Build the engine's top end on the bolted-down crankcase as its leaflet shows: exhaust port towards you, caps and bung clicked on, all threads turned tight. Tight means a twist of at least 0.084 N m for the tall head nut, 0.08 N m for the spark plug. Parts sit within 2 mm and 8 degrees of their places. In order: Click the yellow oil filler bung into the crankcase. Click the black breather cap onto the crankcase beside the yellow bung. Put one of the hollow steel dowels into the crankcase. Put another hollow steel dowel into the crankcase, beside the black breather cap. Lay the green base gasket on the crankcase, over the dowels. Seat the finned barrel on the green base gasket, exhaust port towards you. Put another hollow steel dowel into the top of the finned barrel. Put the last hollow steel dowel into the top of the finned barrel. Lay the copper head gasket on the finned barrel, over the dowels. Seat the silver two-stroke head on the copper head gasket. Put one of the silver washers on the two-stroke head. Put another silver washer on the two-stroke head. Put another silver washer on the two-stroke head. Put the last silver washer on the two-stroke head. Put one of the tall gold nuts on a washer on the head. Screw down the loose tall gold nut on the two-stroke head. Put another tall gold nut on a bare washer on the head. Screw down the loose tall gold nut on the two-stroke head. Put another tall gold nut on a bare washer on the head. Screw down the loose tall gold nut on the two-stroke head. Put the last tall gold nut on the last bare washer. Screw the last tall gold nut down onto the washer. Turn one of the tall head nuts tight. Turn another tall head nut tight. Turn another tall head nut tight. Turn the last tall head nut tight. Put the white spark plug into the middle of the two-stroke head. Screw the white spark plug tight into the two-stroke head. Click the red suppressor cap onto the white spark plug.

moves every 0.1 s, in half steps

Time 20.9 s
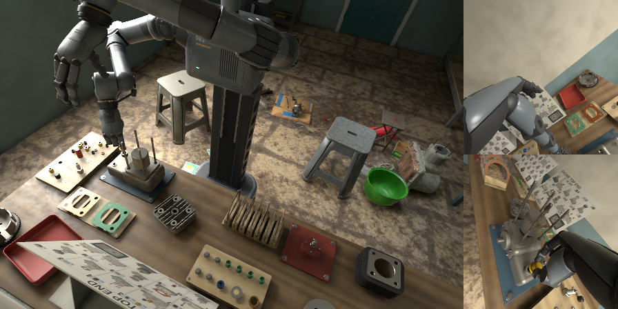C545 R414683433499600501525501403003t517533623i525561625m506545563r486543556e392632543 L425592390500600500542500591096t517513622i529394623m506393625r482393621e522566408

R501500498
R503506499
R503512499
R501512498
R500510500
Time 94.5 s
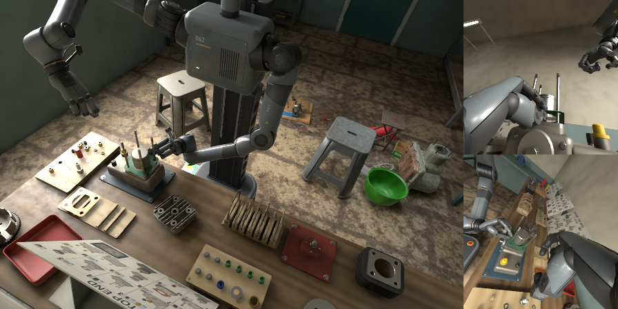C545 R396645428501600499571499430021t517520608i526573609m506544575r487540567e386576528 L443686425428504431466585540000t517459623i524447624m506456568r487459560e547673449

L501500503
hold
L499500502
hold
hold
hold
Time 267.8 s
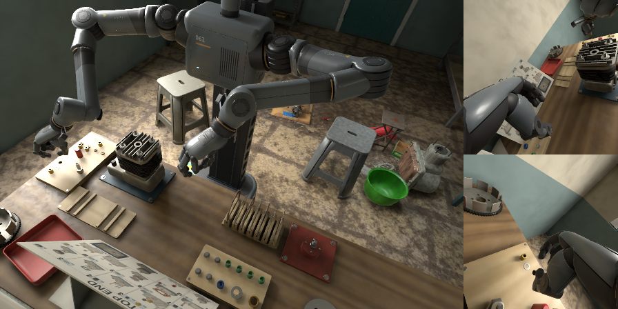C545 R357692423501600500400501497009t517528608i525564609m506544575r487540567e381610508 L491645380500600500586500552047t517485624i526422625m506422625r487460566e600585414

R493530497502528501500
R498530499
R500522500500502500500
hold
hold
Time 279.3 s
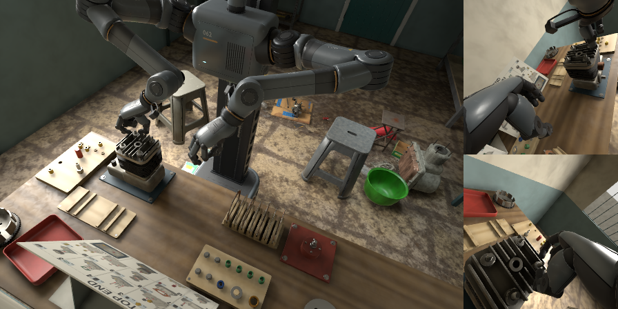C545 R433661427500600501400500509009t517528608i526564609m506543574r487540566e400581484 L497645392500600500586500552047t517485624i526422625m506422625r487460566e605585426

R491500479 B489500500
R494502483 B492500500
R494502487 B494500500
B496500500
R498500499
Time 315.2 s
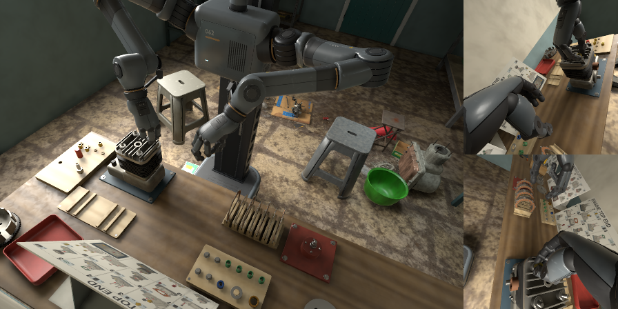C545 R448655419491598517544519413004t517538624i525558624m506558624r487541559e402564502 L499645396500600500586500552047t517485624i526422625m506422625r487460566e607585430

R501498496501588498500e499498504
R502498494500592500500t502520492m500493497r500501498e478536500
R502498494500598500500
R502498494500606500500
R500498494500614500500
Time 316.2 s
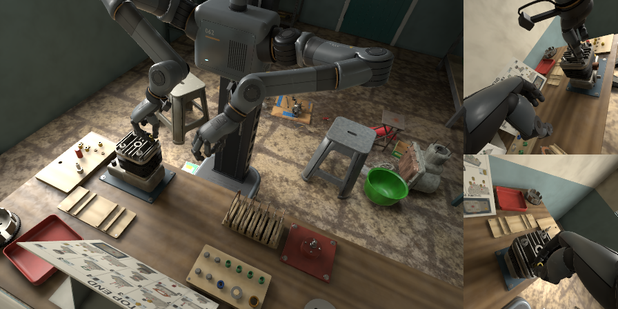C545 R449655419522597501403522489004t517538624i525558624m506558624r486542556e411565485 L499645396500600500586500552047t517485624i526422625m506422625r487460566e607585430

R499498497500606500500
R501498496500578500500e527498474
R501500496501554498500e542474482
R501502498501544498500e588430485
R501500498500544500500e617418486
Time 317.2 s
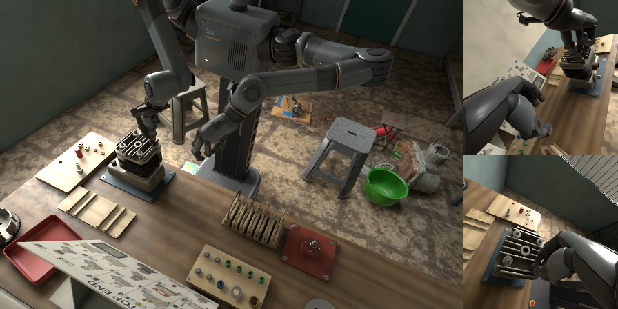C545 R449655418516597484431523569004t517538623i525559625m506559624r486542556e440549477 L499645396500600500586500552047t517485624i526422625m506422625r487460566e607585430

R496500499500502500500t502518493m500492496
R493502501502494501500t502512495i500494498m500495497r500500502
R492502499502452501500t501499498i500501499m500502499r500498506
R493502497500408500500t500491500i501506500m500507500r500499507e490478524
R494500498501386498500t500491500i501508500m500507501r500500507e487474533
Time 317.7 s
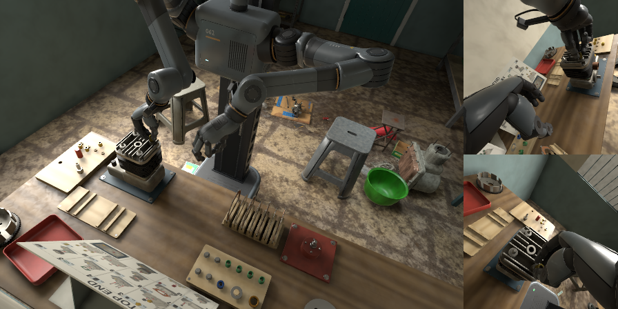C545 R448655418520597490412522541010t517534623i525560624m506561624r487541561e439547479 L499645395500600500586500552047t517485624i526422625m506422625r487460566e607585430

R500500500503382499500t500492501m500506501r500499505
R504500500500382500500t500496501m500502501e454488540
R508500501500382500500t500499500e409516544
R509502504501380498500t500501500i500500501e379548549
R504502501501382498500e385560551
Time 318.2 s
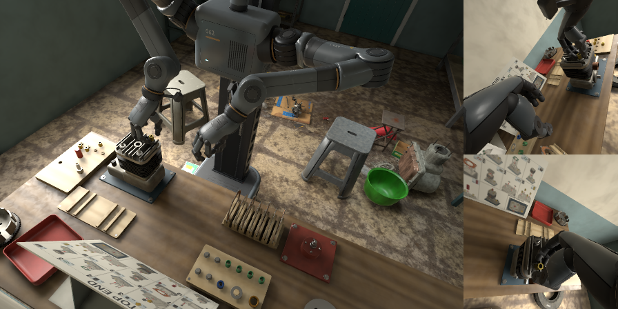C545 R449655419516598515431522431022t517527624i525566625m506566625r487540566e421549491 L499645396500600500586500552047t517485624i526422625m506422625r487460566e607585430

R500502500500382500500e409554550
R502500501498384499500i500499500e432546546
R504500501498394499500
R501500503500404500500
R499500502500410500500
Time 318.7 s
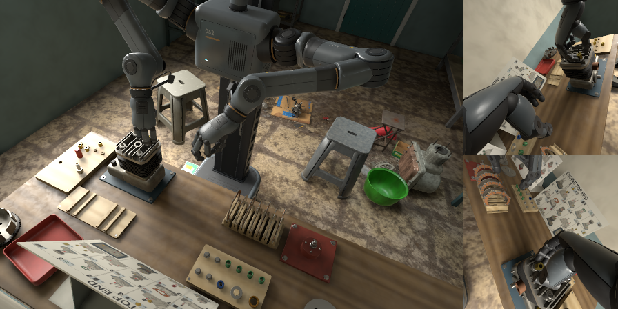C545 R448655419496598520521520404021t517528624i525566625m506566625r487540566e406558501 L499645396500600500586500552047t517485624i526422625m506422625r487460566e607585430

R498500499501414498500e471540508
R497500501501418498500e460568503
R497502503500414500500
R497500503500408500500
R499500504500406500500
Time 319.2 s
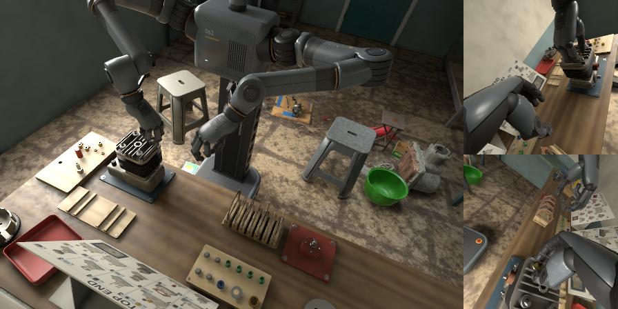C545 R447655419483598509584519450021t517528624i525566625m506566625r487540566e399571500 L498645396500600500586500552047t517485624i526422625m506422625r487460566e607585430

R501500503502396501500
R499500502502386501500e514536449
R497500501500382500500
R497500501500382500500e526526446
R497502503501382503500
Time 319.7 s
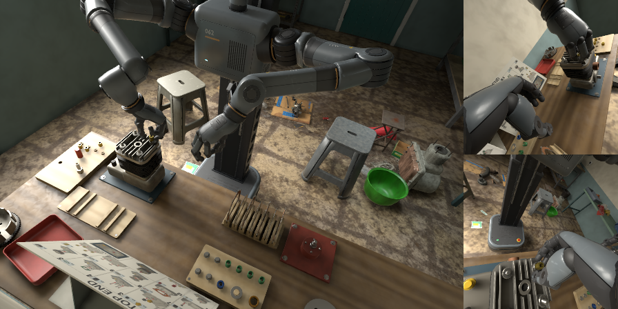C545 R447656419484598488585520549021t517528624i525566625m506566625r487540566e402581488 L498645395500600500586500552047t517485624i526422625m506422625r487460566e607585430

R497500501501382503500e533516451
R498500499501384503500
R496500499501382503500e529506466
R496502499499382504500
R498500499499392504500e517494485
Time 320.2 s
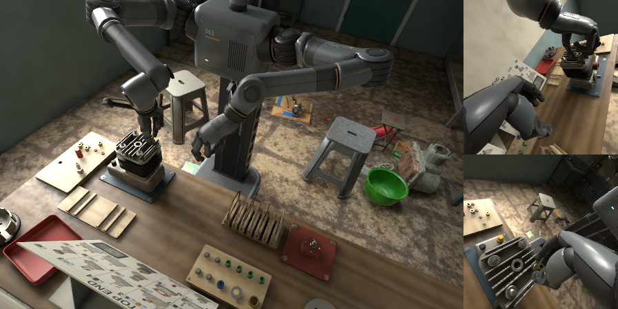C545 R447656419504598478495522597021t517528624i525566625m506566625r487540566e408585479 L499645395500600500586500552047t517485624i526422625m506422625r487460566e607585430

R498498499501436503500
R498498499501480503500
hold
R500500500499500502500
R500500500t500504500i500496500m500496500
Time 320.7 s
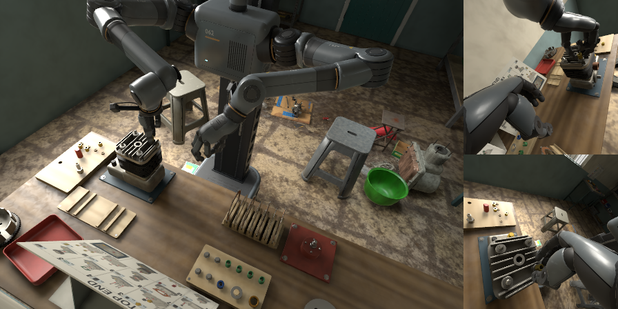C545 R447656419506598480477521595021t517528624i525565625m506566625r487540566e410584478 L499645395500600500586500552047t517485624i526422625m506422625r487460566e607585430

R503502499t500506500i499494500m500494500
R503502497499500502500i499494500
R503502499t500505500i499493500m500494500
R501500498500512500500t500505500i499493500m500499500
R500500500498554499500t500505500i499493499m500499499
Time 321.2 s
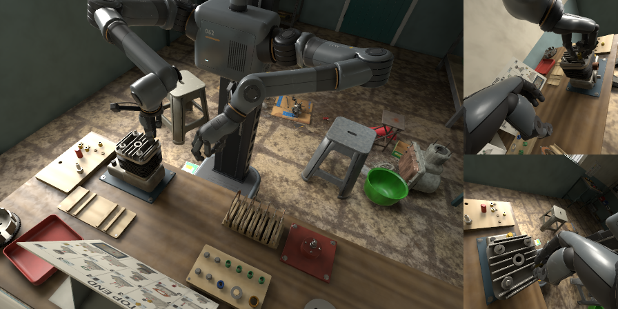C545 R447656419504598479485521597007t516535624i524557626m506561626r487540566e410584477 L499645396500600500586500552047t517485624i526422625m506422625r487460566e607585430

R502502501498594499500t500502500i500497499m500497499e489498511
R503502499500612500500t501508497i500494497m500492497r500500499
R505500498500616500500t503515494i499492497m500489496r500500497
R504500500498618499500t503519492i499489496m500486494e470492538
R503498497498618499500r500500497
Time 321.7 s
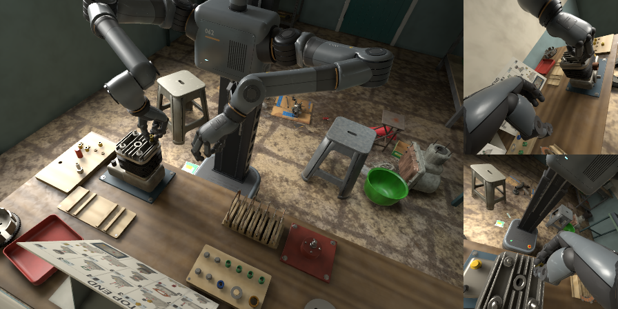C545 R447656419483598487577522560004t517537623i524555625m506561625r487540564e405583483 L498645396500600500586500551047t517485624i526422625m506422625r487460566e607585430

R501498496498618499500r500500497e469480550
R502498494496618499500r500500497e472472554
R502498494496618499500r500500497
R500498494496616499500e486458551
R499498493498606499500r500501497
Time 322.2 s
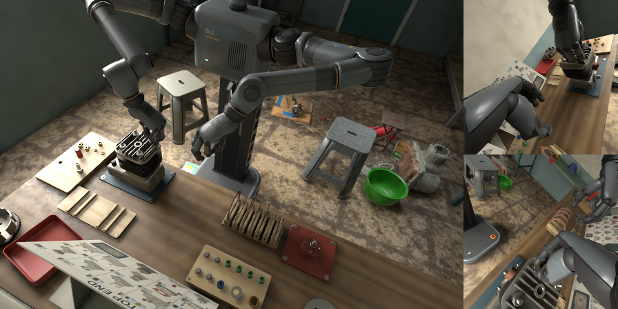C545 R448656420481598508589521459004t516537623i524555625m506560625r487540560e399575497 L499645396500600500586500552047t517485624i526422625m506422625r487460566e607585430

R499498493498598499500e508448529
R499498493497594501500
R496496494497590501500r500501499
R496496494498586499500
R496498494497590501500e501496503
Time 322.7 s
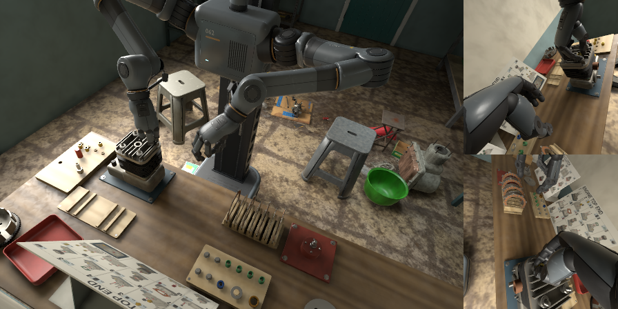C545 R449656419495598520528521406004t516537623i524554625m506559625r487542557e401565502 L499645396500600500586500552047t517485624i526422625m506422625r487460566e607585430

R496498494497594501500t503519493m500489495r500501499
R495496496497602501500
R495496496499610502500
R495498496500616500500e531490454
R494498498500618500500
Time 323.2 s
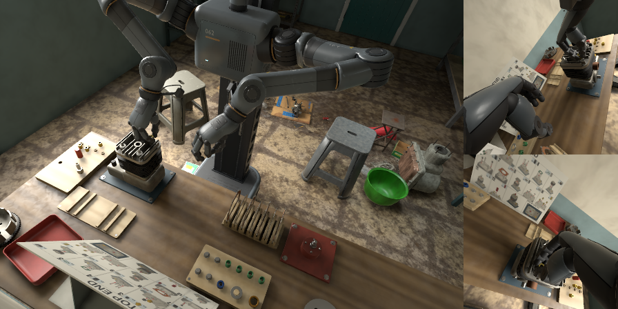C545 R449656418513598516444521420004t516536623i524554624m506559626r486543556e404565495 L499645395500600500586500552047t517485624i526422625m506422625r487460566e607585430

R496498500499618502500e543490446
R496498500499616502500
R496498500500616500500e543498451
R497498503501618498500i499493497m500489494
R499498502500602500500
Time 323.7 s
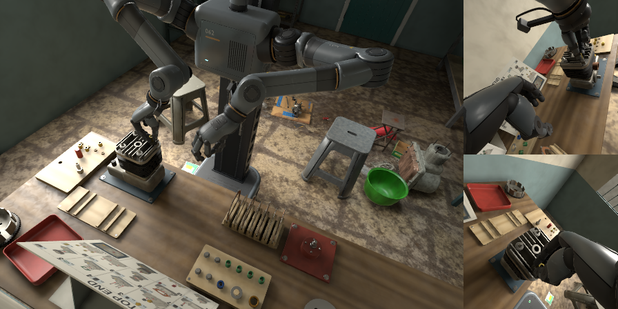C545 R448656418521598493406522524004t515536623i524553624m506560626r486543556e415564482 L499645395500600500586500552047t517485624i526422625m506422625r487460566e607585430

R501498503502576501500e538488474
R503500503503558499500e590432480
R502500505503554499500e631406483
R501498503500548500500e623430489
R502496501498530499500t505520493e571468494
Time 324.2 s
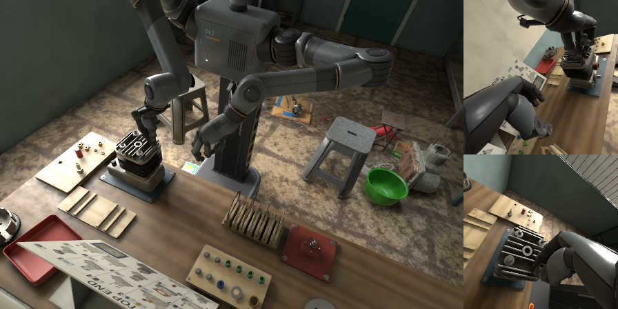C545 R448656418516598485428522566004t515536623i524553624m506560625r486543556e438550477 L499645395500600500586500552047t517485624i526422625m506422625r487460566e607585430

hold
hold
hold
hold
hold
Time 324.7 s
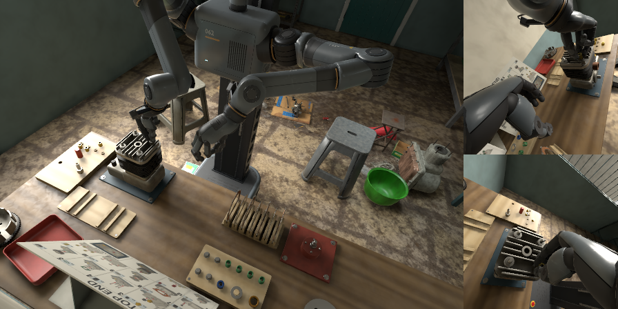C545 R448656417515597484431522569004t516537623i524554624m506561625r486543556e442549476 L499645395500600500586500552047t517485624i526422625m506422625r487460566e607585430

R501496503500500500500
R503496503
hold
hold
R500498504t504513495i500495498m500491496
R498498506502494501500t501504499i500499500m500497499
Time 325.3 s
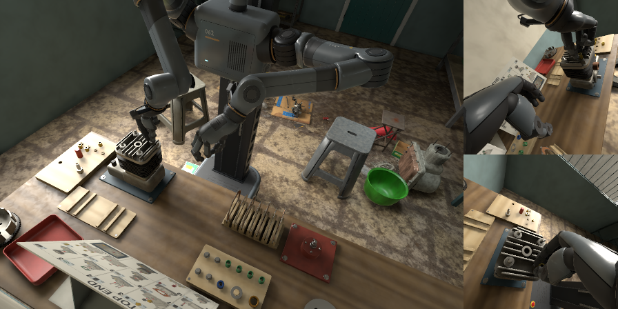C545 R448656418515598484431522569004t516536623i524554624m506561625r486543556e442549476 L499645395500600500586500552047t517485624i526422625m506422625r487460566e607585430

R496498505502458501500t500499500i500501500m500501500
R497498503500418500500t500499500i500501500m500502500
R497498503500400500500t500499500i500502500m500504500e488476530
R497498501502396501500t500498500i500502500m500505501
R499500502502394501500t500495500i501509500m500507500r500499502
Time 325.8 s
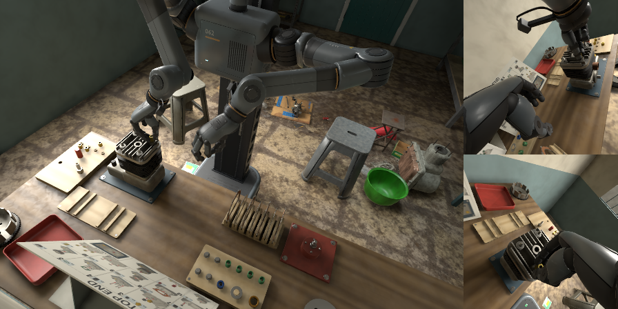C545 R448656418521598497403521508010t516533624i524556625m506563625r486543556e439545482 L499645396500600500586500552047t517485624i526422625m506422625r487460566e607585430

R501500503503394499500t500494499i501511499m500504499r500499505e440498536
R506502502503394499500t500494499i501508500m500501499r500498506e396528540
R506502502501394498500t501497499r500498506e379552544
R502500501499394497500t501500500r500499505e396552549
R502500501499394497500m500499500r500500504e416550548
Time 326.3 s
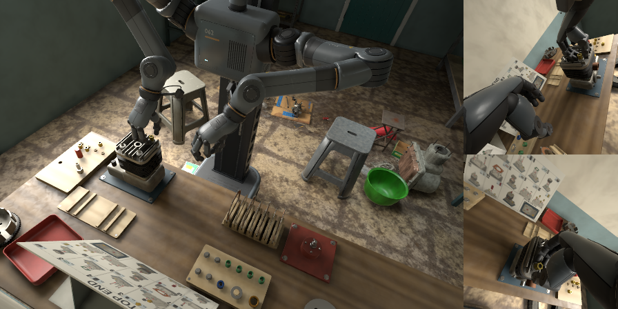C545 R448656419511598518448521417023t517527623i525566625m506566625r487540565e415552493 L498645396500600500586500551047t517485624i526422625m506422625r487460566e607585430

R504500501500394500500
R503500503500396500500
R501500503501404498500
R499500502501412498500
R500500500499416497500e475530507
